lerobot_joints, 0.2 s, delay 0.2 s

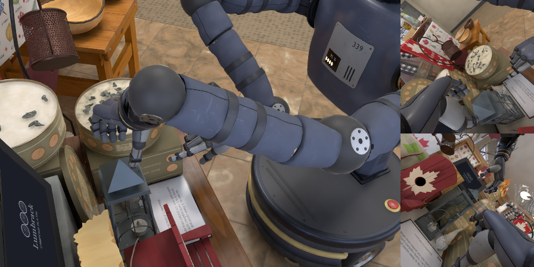R joints 101 2 -124 115 -160 104 -67, 536 11 605, 67 -24 -71, 75 17 64, 70, tips 15 -11 123, 15 105 124, 7 44 74, -10 40 66, -22 39 60. L joints 94 10 -48 38 86 -92 -65, 689 74 780, 21 0 -98, 0 100 0, 52, tips 16 -14 125, 20 -81 125, 4 -82 126, -12 -81 122, -27 -81 109. Torso joints 304. Camera 795 545 1302, -33 -61 -72, -89 45 2
{"right_j1.pos": 101.5, "right_j2.pos": 1.9, "right_j3.pos": -123.9, "right_j4.pos": 114.5, "right_j5.pos": -159.7, "right_j6.pos": 103.8, "right_j7.pos": -67.2, "right_grip.pos": 73, "right_thumb_x.pos": 15.1, "right_thumb_y.pos": -11.2, "right_thumb_z.pos": 123.3, "right_index_x.pos": 15.1, "right_index_y.pos": 104.7, "right_index_z.pos": 124.0, "right_middle_x.pos": 6.5, "right_middle_y.pos": 43.6, "right_middle_z.pos": 74.4, "right_ring_x.pos": -9.8, "right_ring_y.pos": 39.7, "right_ring_z.pos": 65.6, "right_little_x.pos": -21.7, "right_little_y.pos": 39.4, "right_little_z.pos": 59.6, "left_j1.pos": 93.6, "left_j2.pos": 9.6, "left_j3.pos": -48.0, "left_j4.pos": 38.2, "left_j5.pos": 86.2, "left_j6.pos": -91.7, "left_j7.pos": -64.7, "left_grip.pos": 55, "left_thumb_x.pos": 16.4, "left_thumb_y.pos": -14.2, "left_thumb_z.pos": 124.8, "left_index_x.pos": 20.4, "left_index_y.pos": -81.3, "left_index_z.pos": 124.9, "left_middle_x.pos": 4.0, "left_middle_y.pos": -81.9, "left_middle_z.pos": 125.5, "left_ring_x.pos": -12.4, "left_ring_y.pos": -81.1, "left_ring_z.pos": 121.6, "left_little_x.pos": -27.2, "left_little_y.pos": -81.0, "left_little_z.pos": 109.0, "t1.pos": 304.4}

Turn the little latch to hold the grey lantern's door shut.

{"right_j1.pos": 103.9, "right_j2.pos": -1.0, "right_j3.pos": -123.7, "right_j4.pos": 119.4, "right_j5.pos": -155.1, "right_j6.pos": 108.7, "right_j7.pos": -63.4, "right_grip.pos": 74, "right_thumb_x.pos": 15.2, "right_thumb_y.pos": -11.5, "right_thumb_z.pos": 123.5, "right_index_x.pos": 15.6, "right_index_y.pos": 105.4, "right_index_z.pos": 124.1, "right_middle_x.pos": 6.5, "right_middle_y.pos": 43.7, "right_middle_z.pos": 73.8, "right_ring_x.pos": -9.8, "right_ring_y.pos": 39.7, "right_ring_z.pos": 65.7, "right_little_x.pos": -21.5, "right_little_y.pos": 39.5, "right_little_z.pos": 59.6, "left_j1.pos": 93.2, "left_j2.pos": 16.2, "left_j3.pos": -46.0, "left_j4.pos": 48.1, "left_j5.pos": 87.9, "left_j6.pos": -96.4, "left_j7.pos": -59.9, "left_grip.pos": 82, "left_thumb_x.pos": 15.2, "left_thumb_y.pos": 0.4, "left_thumb_z.pos": 124.5, "left_index_x.pos": 21.0, "left_index_y.pos": -93.4, "left_index_z.pos": 126.0, "left_middle_x.pos": 4.0, "left_middle_y.pos": -93.5, "left_middle_z.pos": 125.6, "left_ring_x.pos": -12.4, "left_ring_y.pos": -94.6, "left_ring_z.pos": 121.8, "left_little_x.pos": -27.4, "left_little_y.pos": -93.5, "left_little_z.pos": 108.1, "t1.pos": 305.5}
